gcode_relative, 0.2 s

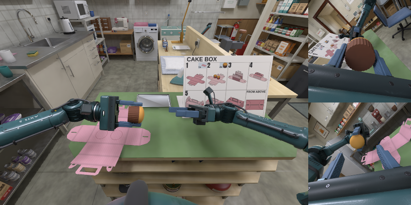R 428 -120 1036, 2 99 14, 83 6 -56, 76. L 415 12 1048, -14 -99 -6, -57 13 -81, 57. Base. Head -6 39. Camera 114 -9 1344, 77 -8 -64, -11 -99 0

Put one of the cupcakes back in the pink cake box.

T2 G91 G1 X11.0 Y-33.0 Z-0.9 A-1.3 B-0.1 C0.1 S53.2
